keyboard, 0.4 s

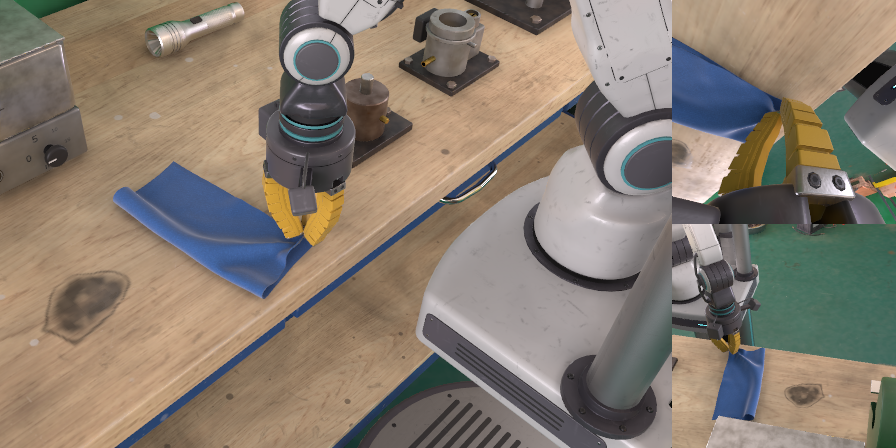R 9 613 602, 0 100 0, 98 0 21, 2. Camera 635, 5 71 71, 100 -7 0

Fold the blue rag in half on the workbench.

> d2 f4 z35
